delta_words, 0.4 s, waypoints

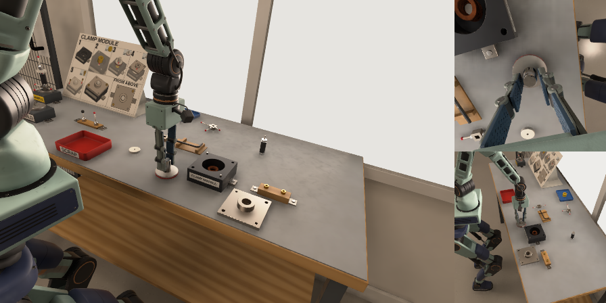R -134 422 658, 0 100 0, -40 0 -91, 30. Base. Camera 468, 5 49 87, 99 -11 0

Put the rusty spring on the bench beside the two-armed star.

R up 16 tipaway 0 open 10 B500500500
